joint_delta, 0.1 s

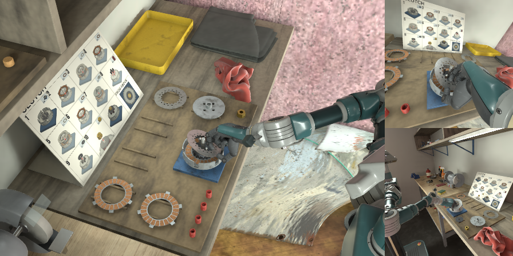R joints 112 95 -122 133 -147 49 -84, 481 -307 72, 39 29 -87, 84 -49 21, 9, tips 19 29 107, 18 62 108, 6 44 69, -10 41 62, -21 40 56. Torso joints 626. Base. Camera 246 503 1084, 24 -64 -73, -94 -35 0

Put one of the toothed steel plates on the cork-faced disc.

R500500500500500500500501t500500500i500501500m500500499l500500500 B500500500
